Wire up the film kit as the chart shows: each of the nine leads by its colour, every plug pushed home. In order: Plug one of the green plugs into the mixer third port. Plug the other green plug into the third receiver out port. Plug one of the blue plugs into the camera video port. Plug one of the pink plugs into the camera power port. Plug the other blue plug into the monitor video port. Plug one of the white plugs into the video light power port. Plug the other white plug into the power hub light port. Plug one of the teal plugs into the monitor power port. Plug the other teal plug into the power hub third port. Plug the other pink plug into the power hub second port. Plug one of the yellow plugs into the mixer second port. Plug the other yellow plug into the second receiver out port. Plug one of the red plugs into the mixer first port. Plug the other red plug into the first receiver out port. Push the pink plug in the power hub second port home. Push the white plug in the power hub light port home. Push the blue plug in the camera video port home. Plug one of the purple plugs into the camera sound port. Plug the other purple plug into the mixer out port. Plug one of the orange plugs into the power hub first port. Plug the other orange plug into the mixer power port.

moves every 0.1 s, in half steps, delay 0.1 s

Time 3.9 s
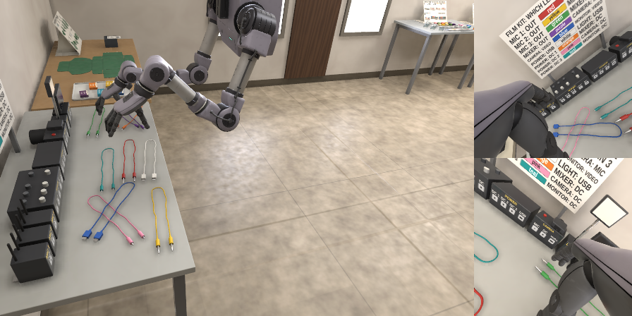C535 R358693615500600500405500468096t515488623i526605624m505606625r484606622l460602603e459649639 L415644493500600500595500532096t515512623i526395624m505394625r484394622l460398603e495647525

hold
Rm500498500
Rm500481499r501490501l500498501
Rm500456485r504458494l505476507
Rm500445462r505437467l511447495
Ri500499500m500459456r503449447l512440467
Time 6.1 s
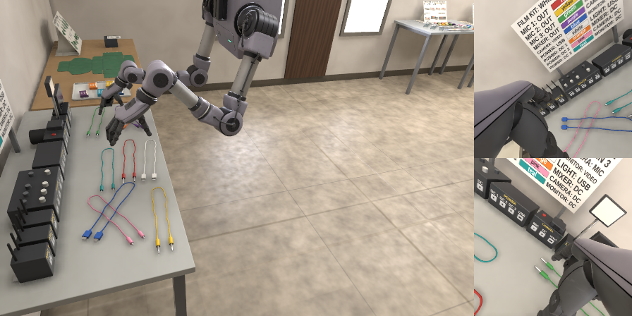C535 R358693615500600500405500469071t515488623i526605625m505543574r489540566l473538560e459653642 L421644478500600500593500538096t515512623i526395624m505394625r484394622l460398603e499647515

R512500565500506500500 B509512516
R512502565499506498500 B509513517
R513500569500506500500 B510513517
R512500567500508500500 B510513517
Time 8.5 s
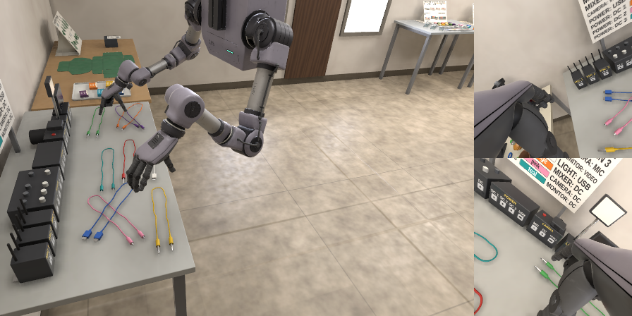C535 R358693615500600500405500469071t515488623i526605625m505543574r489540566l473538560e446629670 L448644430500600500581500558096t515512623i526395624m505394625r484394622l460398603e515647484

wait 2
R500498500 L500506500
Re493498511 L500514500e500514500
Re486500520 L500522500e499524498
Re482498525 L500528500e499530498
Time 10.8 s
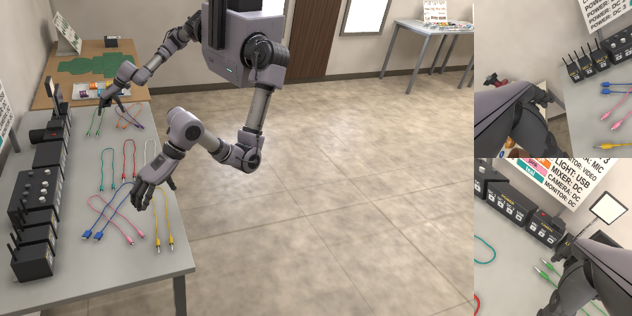C535 R354695615502600495405500470062t515494624i525598626m505543574r489540566l473538560e433624681 L448661430500600500581500558096t515512623i526395624m505394625r484394622l460398603e514663484

R449530495481506495500t500510500i499490500
R446530495479506496500t500511500i499490500
R443532494479506496500t500511500i499490500
R441534495479506496500t500511500i499489500
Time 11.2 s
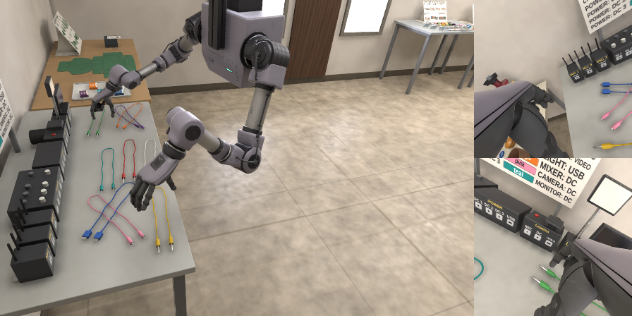C535 R343702614505598480404500474042t515507624i524585626m505543574r489540566l473538560e433638672 L448661430500600500581500558096t515512623i526395624m505394625r484394622l460398603e514664484

R439532494478506494500t500511500i499489500
R438528497481506495500t500511500i499489500
R442526499482506497500t500509500i500495500
R452526501485506497500t500507500i500495500
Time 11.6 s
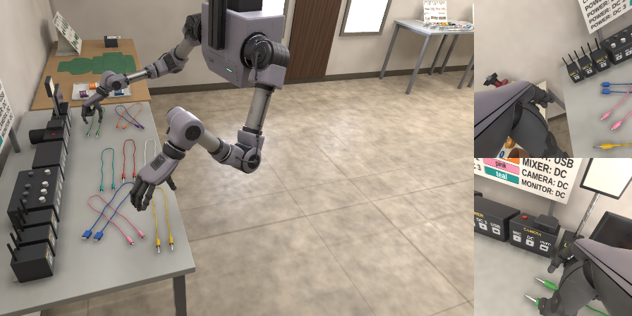C535 R330708612508593465403500478023t515520624i523573626m505543574r489540566l473538560e426646659 L447661430500600500581500558096t515512623i526395624m505394625r484394622l460398603e514664484

R466522501489506497500t500500499i500494499
R479514500492504498500t501510498i499483496m500500498r500500498l500500498
R489508502t500501500i500499500m500500501r500501500l500499500
Rt500504500i500498500m500500501l500499500
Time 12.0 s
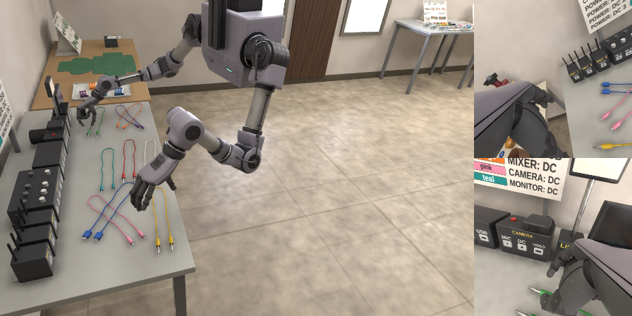C535 R325711612509590458402500480010t516527623i522561624m505543573r489540565l473538558e422647653 L448661430500600500581500558096t515512623i526395624m505394625r484394622l460398603e514663484

Rt499497501i501508502r500500501l500500501
R500500500
Rt500497501i501505501
R499506498500502500500t500497500i500503500
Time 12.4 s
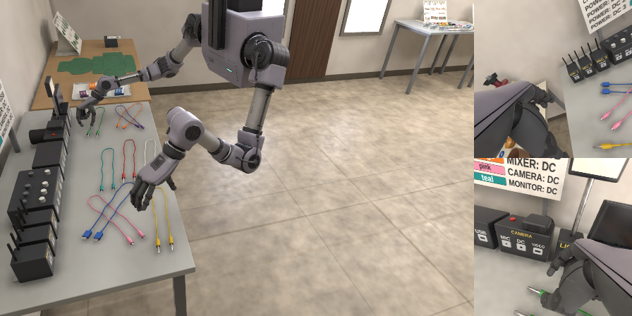C535 R325711612508591459402500480017t515524624i522569626m505543574r489540566l473537559e422648653 L448661430500600500581500558096t515512623i526395624m505394625r484394622l460398603e514663484

R499510498497506499500i500502500
R498516501496510498500
R498522504495514496500t500499500
R498526504494516494500
